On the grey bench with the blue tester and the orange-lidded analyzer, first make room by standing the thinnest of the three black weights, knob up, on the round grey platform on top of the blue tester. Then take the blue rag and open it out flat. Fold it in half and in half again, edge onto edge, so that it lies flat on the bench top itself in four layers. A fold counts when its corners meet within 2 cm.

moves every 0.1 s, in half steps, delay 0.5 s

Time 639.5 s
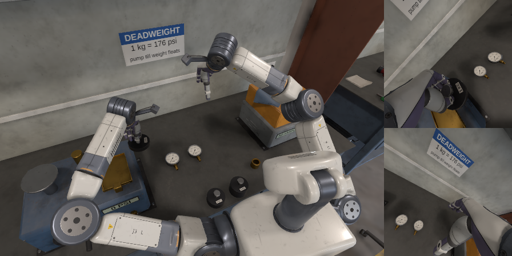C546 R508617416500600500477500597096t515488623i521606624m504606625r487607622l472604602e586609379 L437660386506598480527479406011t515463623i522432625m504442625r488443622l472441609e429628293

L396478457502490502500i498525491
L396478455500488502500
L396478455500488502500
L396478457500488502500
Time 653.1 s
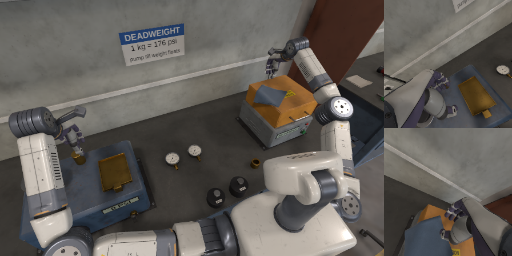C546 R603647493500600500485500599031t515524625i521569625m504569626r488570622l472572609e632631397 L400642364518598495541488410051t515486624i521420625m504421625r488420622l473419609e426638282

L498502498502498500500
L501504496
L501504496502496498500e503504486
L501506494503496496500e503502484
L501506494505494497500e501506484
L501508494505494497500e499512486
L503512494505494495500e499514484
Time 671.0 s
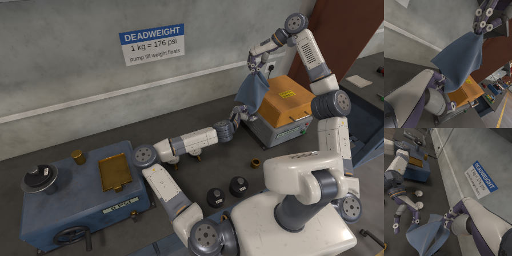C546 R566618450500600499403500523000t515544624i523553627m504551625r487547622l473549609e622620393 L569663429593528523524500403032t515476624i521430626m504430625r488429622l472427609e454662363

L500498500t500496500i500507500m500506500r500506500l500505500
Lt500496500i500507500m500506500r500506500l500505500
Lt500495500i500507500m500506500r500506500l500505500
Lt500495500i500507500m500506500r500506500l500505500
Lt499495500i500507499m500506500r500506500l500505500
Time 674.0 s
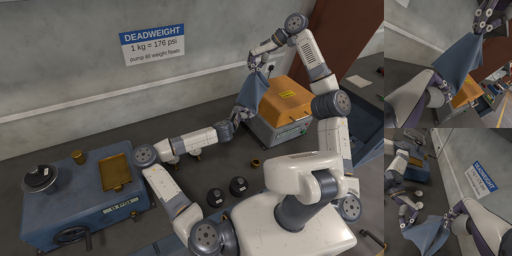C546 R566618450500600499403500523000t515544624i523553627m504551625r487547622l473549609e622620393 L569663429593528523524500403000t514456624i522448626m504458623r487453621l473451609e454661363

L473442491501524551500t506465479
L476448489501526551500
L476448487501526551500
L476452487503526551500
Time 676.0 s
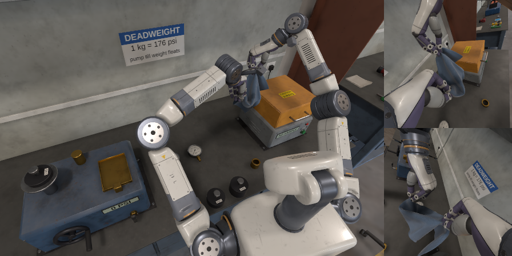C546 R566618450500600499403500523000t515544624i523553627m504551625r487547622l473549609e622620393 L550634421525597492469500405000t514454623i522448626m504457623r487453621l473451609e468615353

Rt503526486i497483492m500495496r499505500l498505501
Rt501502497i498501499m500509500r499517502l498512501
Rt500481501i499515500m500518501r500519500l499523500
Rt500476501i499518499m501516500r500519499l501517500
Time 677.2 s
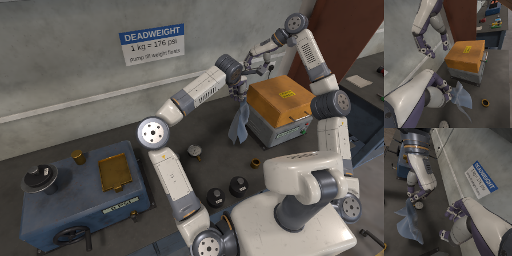C546 R566618450500600499403500523037t515520624i521573625m504571625r487571622l472572609e622620393 L550634422525597492469500405000t514454623i522448626m504457623r487453621l473451609e468615353

R510500500 L498494500504508503500
R522500500 L498486500507520507500
R537500499 L498478498510536514500
R547500498 L499472496513548519500
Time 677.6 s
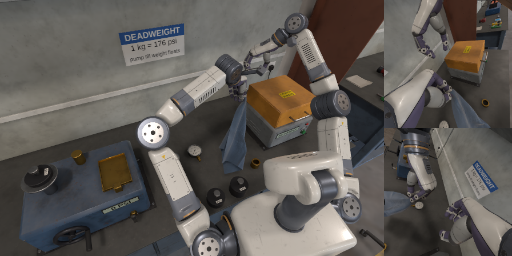C546 R566618450500600499403500523034t515522624i521571626m504571626r487572622l472574609e622620393 L550634422525597492469500405000t514454623i522448626m504457623r487453621l473451609e468615353

R553502498 L499468496514554521500
R551506497e546506494 L497468495514554521500e526496511
R546516494495506503500 L495468493517552519500
R540530491488514510500 L493472493519552516500
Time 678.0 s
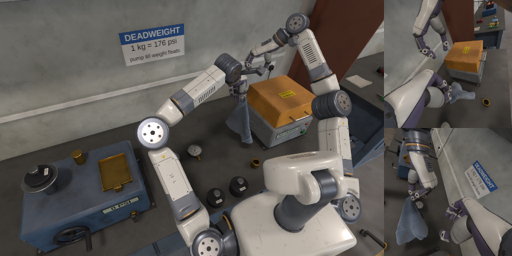C546 R568618450500600499403500523034t515522624i521571626m504571626r487572622l472574609e625621393 L549632421521597493461502408000t514454623i522448626m503457623r487453621l473451609e469616355

R531552487478524520500 L493476493523552510500
R523572486471532527500 L493484495526550505500
R517586485466536530500 L493486495526548503500
R513588482464538532500 L491484492526548501500
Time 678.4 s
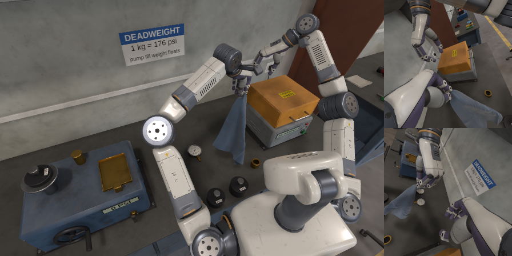C546 R578619449500600499403500523034t515522624i521571626m504571626r487572622l472574609e634622393 L548626421505600498430502428000t514453623i523448626m503457623r487453621l473451609e473616357

R512588480464538532500e596580467 L489484492526550503500e487516504
R512588478466538532500e591574456 L488484490528550501500e487516504
R512590478466538532500e585570448 L489486492528550503500e491516504
R512592478466538532500e578566443 L489486492526548503500
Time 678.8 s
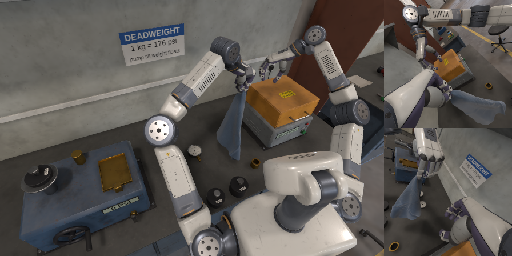C546 R584630446485598485409492540034t515522624i521571626m504571626r487572622l472574609e652637392 L546622420501599513410507457000t514452622i523448626m503456623r487453621l473451609e472619359

R512590478464536532500 L489486494526548503500
R515592476464536530500 L489486496526548501500t507469481
R513592476466538530500 L489486494528550501500
R511590476466538530500 L489486494526548503500
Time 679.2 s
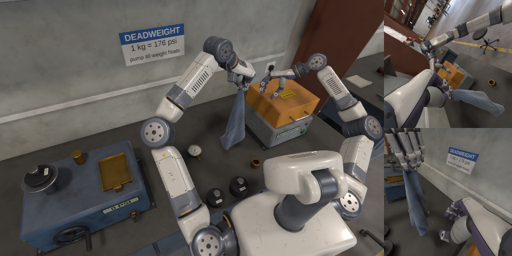C546 R585647441458586471425486565034t515522624i521571626m504571626r487572622l472574609e670652384 L545618419507595530401510491000t513452622i523448626m503456623r487453621l473451609e470622360

R510576479471532527500 L491488494522540502500
R507556485478524520500 L492492497516530501500m502508496
R503532492 L496496499510518502500
R500512498495504503500
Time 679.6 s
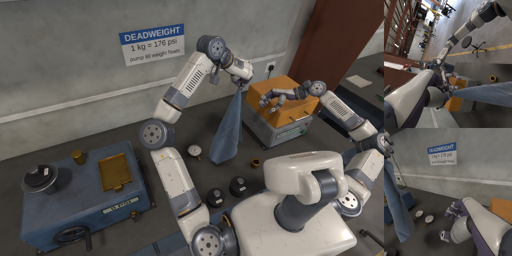C546 R587664437433566466447491584034t515522624i521571626m504571626r487572622l472574609e684663371 L543615418518588543404508526000t513451622i523448626m503456624r487453621l473451609e470626362

R500500500 Lm501509495
L500500500
hold
hold
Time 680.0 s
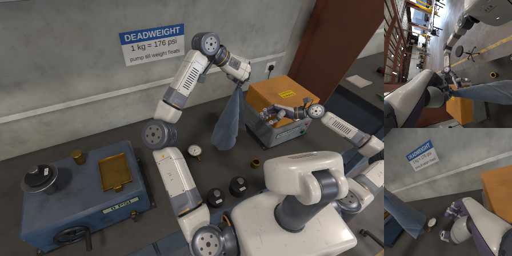C546 R588677433417548471467500594034t515522624i521571626m504571626r487572622l472574609e690666362 L542613417530582549414501550000t513451622i523448626m504455624r487453621l473451609e471627364

hold
hold
hold
hold
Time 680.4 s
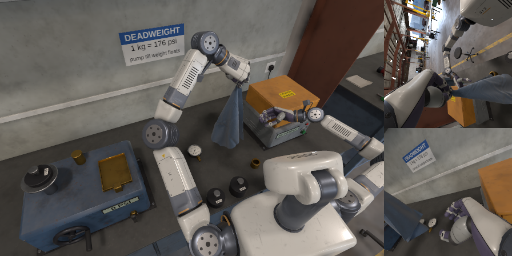C546 R588678433417547471467501594034t515522624i521571626m504571626r487572622l472574609e690666362 L542613418530582549414500551000t514451622i523448626m504455624r487453621l473451609e472627364

hold
hold
hold
hold
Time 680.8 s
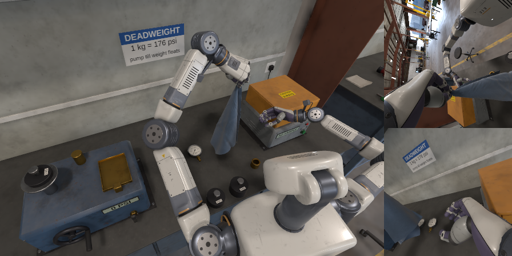C546 R588678433417547471467501594034t515522624i521571626m504571626r487572622l472574609e690666362 L542613418530582549414500551000t514451622i523448626m504455624r487453621l473451609e472627364

hold
hold
hold
hold
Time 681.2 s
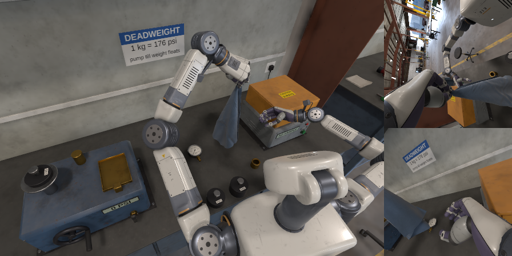C546 R588678433417547471467501594034t515522624i521571626m504571626r487572622l472574609e690666362 L542613418530582549414500551000t514451622i523448626m504455624r487453621l473451609e472627364

hold
hold
hold
hold
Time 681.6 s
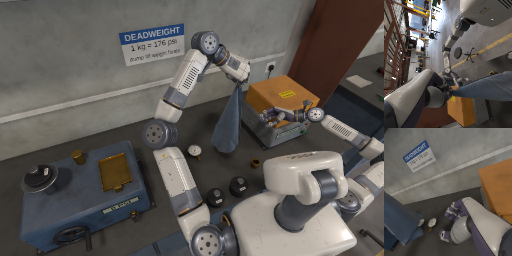C546 R588678433417547471467501594034t515522624i521571626m504571626r487572622l472574609e690666362 L542613418530582549414500551000t514451622i523448626m504455624r487453621l473451609e472627364

hold
hold
hold
hold
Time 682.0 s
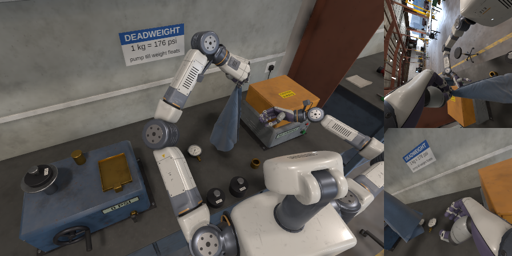C546 R588678433417547471467501594034t515522624i521571626m504571626r487572622l472574609e690666362 L542613418530582549414500551000t514451622i523448626m504455624r487453621l473451609e472627364

hold
hold
hold
hold
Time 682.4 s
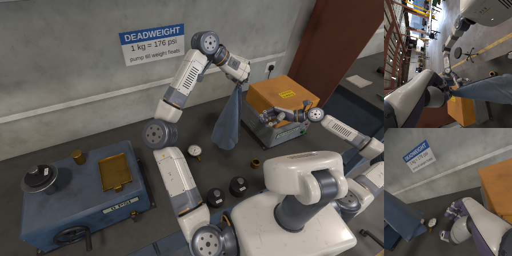C546 R588678433417547471467501594034t515522624i521571626m504571626r487572622l472574609e690666362 L542613418530582549414500551000t514451622i523448626m504455624r487453621l473451609e472627364

hold
hold
hold
hold
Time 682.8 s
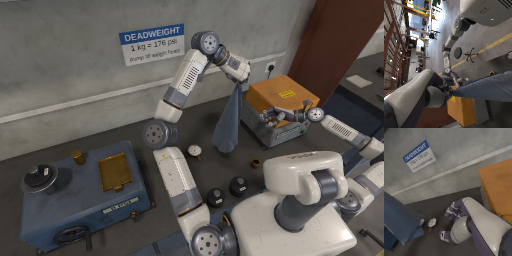C546 R588678433417547471467501594034t515522624i521571626m504571626r487572622l472574609e690666362 L542613418530582549414500551000t514451622i523448626m504455624r487453621l473451609e472627364

hold
hold
hold
hold
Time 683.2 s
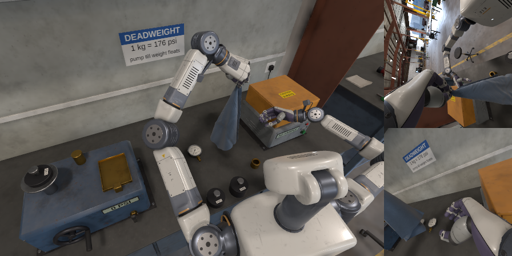C546 R588678433417547471467501594034t515522624i521571626m504571626r487572622l472574609e690666362 L542613418530582549414500551000t514451622i523448626m504455624r487453621l473451609e472627364

hold
hold
hold
hold
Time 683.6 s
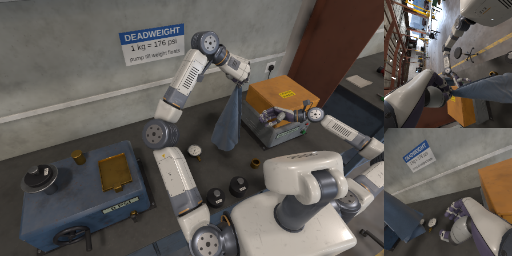C546 R588678433417547471467501594034t515522624i521571626m504571626r487572622l472574609e690666362 L542613418530582549414500551000t514451622i523448626m504455624r487453621l473451609e472627364

hold
hold
hold
hold
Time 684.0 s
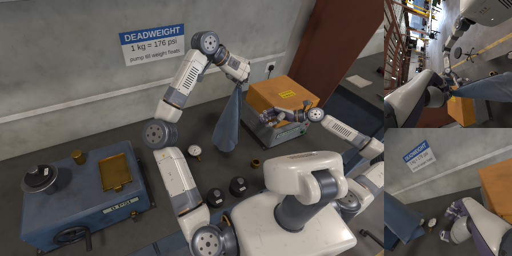C546 R588678433417547471467501594034t515522624i521571626m504571626r487572622l472574609e690666362 L542613418530582549414500551000t514451622i523448626m504455624r487453621l473451609e472627364

hold
hold
hold
hold
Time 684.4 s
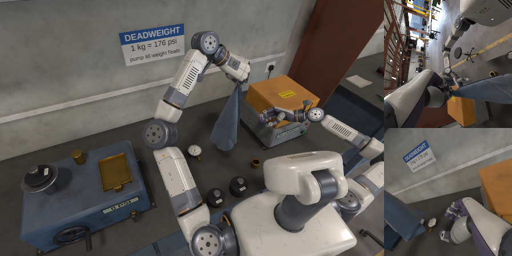C546 R588678433417547471467501594034t515522624i521571626m504571626r487572622l472574609e690666362 L542613418530582549414500551000t514451622i523448626m504455624r487453621l473451609e472627364

hold
hold
hold
hold
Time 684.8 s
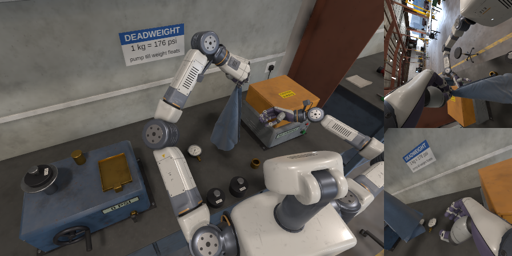C546 R588678433417547471467501594034t515522624i521571626m504571626r487572622l472574609e690666362 L542613418530582549414500551000t514451622i523448626m504455624r487453621l473451609e472627364

hold
hold
hold
hold
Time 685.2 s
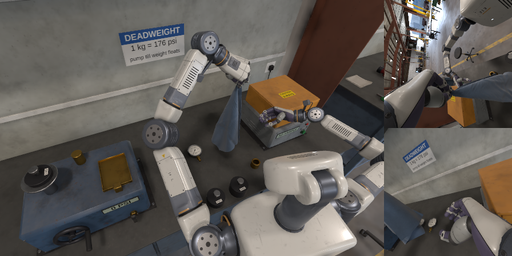C546 R588678433417547471467501594034t515522624i521571626m504571626r487572622l472574609e690666362 L542613418530582549414500551000t514451622i523448626m504455624r487453621l473451609e472627364

hold
hold
hold
hold
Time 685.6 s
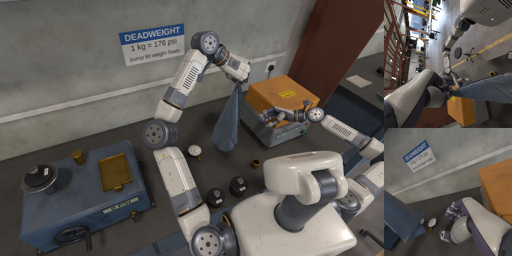C546 R588678433417547471467501594034t515522624i521571626m504571626r487572622l472574609e690666362 L542613418530582549414500551000t514451622i523448626m504455624r487453621l473451609e472627364

hold
hold
hold
hold
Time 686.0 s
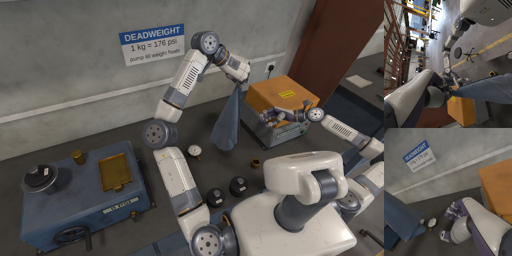C546 R588678433417547471467501594034t515522624i521571626m504571626r487572622l472574609e690666362 L542613418530582549414500551000t514451622i523448626m504455624r487453621l473451609e472627364

hold
hold
hold
hold
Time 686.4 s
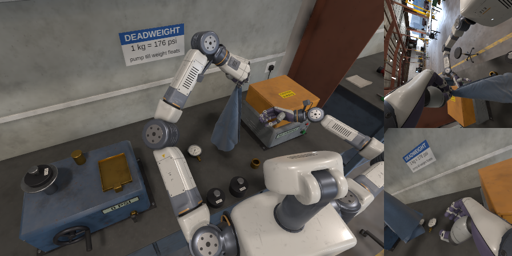C546 R588678433417547471467501594034t515522624i521571626m504571626r487572622l472574609e690666362 L542613418530582549414500551000t514451622i523448626m504455624r487453621l473451609e472627364

hold
hold
hold
hold
hold
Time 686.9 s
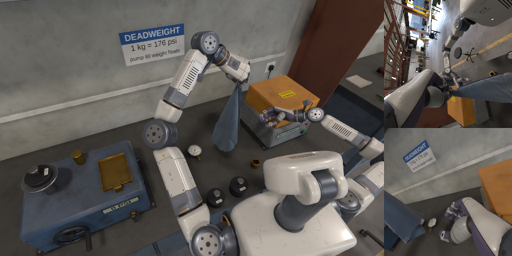C546 R588678433417547471467501594034t515522624i521571626m504571626r487572622l472574609e690666362 L542613418530582549414500551000t514451622i523448626m504455624r487453621l473451609e472627364

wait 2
R498500500 L500500498500492500500
R496500499 L503500496500480500500e479492484
R494498499 L505500493500466500500
R492498497 L506498491500456500500
R492498497500498500500 L506498489500450500500
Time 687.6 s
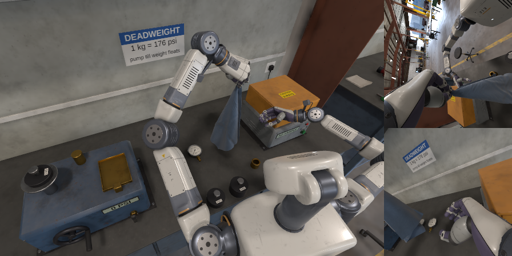C546 R588678433417547471467501594034t515522624i521571626m504571626r487572622l472574609e690666362 L542613418530582549414500551000t514451622i523448626m504455624r487453621l473451609e472627364

R492498499 L508498491500450498500
R494498499500498500500 L507500493500450498500
R492500499 L507502493500450500500e492464468
R492500499500498500500 L507500493500448500500e500458465
